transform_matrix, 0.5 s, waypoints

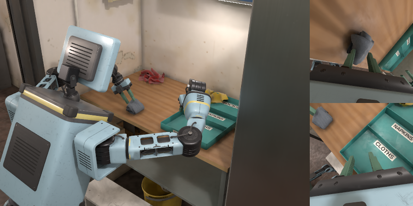R 629 -253 138, 32 47 -83, 82 -57 -1, 43. L 619 131 64, 20 -47 -86, 36 -78 51, 36. Base. Camera -620 -1073 969, 68 56 -47, 63 -77 0
right matrix: 0.474 0.822 0.315 0.629 0.675 -0.570 0.469 -0.253 0.565 -0.009 -0.825 0.138; gripper: 0.043
left matrix: 0.913 0.355 0.200 0.619 0.408 -0.780 -0.474 0.131 -0.012 0.515 -0.857 0.064; gripper: 0.036
base: 0.000 0.000 0.000

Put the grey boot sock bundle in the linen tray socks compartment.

right matrix: 0.474 0.822 0.315 0.629 0.675 -0.570 0.469 -0.253 0.565 -0.010 -0.825 0.138
left matrix: 0.919 0.319 0.230 0.618 0.366 -0.909 -0.200 0.122 0.145 0.268 -0.952 0.089; gripper: 0.064
